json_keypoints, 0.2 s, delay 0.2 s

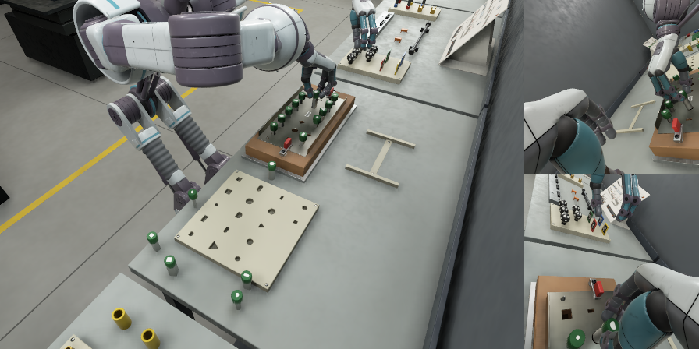R 496 214 953, 0 0 -100, 56 83 0, 13, tips 23 40 153, 34 75 155, 9 73 154. L 523 484 1029, 29 -29 -91, -64 65 -41, 50, tips 21 -23 154, 30 -93 154, 6 -93 154. Base. Camera 925 -699 1567, -41 57 -71, 82 58 0
{"right": {"points": [495.8, 213.6, 1073.5, 486.4, 199.9, 953.5, 505.1, 227.4, 953.5], "thumb": [22.5, 40.3, 153.0], "index": [34.4, 74.5, 154.8], "middle": [8.5, 73.5, 154.1]}, "left": {"points": [487.6, 519.0, 1138.0, 500.3, 507.1, 1014.3, 544.9, 461.8, 1042.8], "thumb": [20.6, -23.2, 153.5], "index": [30.1, -93.2, 154.4], "middle": [6.1, -93.4, 154.2]}, "base": [0.0, 0.0, 0.000]}

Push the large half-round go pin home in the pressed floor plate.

{"right": {"points": [494.5, 213.6, 1068.0, 489.0, 205.3, 948.0, 500.2, 221.9, 948.0], "thumb": [24.7, 55.7, 148.7], "index": [32.3, 64.7, 151.5], "middle": [8.7, 67.1, 151.1]}, "left": {"points": [487.7, 518.8, 1138.1, 500.4, 506.8, 1014.4, 544.8, 461.7, 1042.8], "thumb": [20.8, -23.1, 153.5]}, "base": [0.0, 0.2, 0.000]}
